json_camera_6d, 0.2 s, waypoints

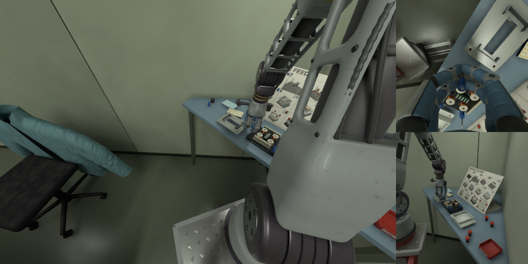R 247 -25 633, 0 70 72, 22 -70 68, 0, tips 18 -5 146, 18 6 147, -18 13 146, -18 -15 146. Base. Camera 527, 0 -69 -73
{"arm": {"position": [0.247, -0.025, 0.633], "rotation": [-0.976, -0.157, 0.152, 0.219, -0.698, 0.682], "gripper": 0.000, "thumb": [0.018, -0.005, 0.146], "index": [0.018, 0.006, 0.147], "middle": [-0.018, 0.013, 0.146], "ring": [-0.018, -0.015, 0.146]}, "base": [0.000, 0.000, 0.000]}

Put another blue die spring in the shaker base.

{"arm": {"position": [0.246, -0.012, 0.646], "rotation": [-0.976, -0.156, 0.154, 0.219, -0.691, 0.688], "gripper": 0.000, "thumb": [0.018, 0.004, 0.142], "index": [0.018, -0.009, 0.140], "middle": [-0.018, 0.002, 0.141], "ring": [-0.018, -0.003, 0.141]}, "base": [0.000, 0.000, 0.000]}
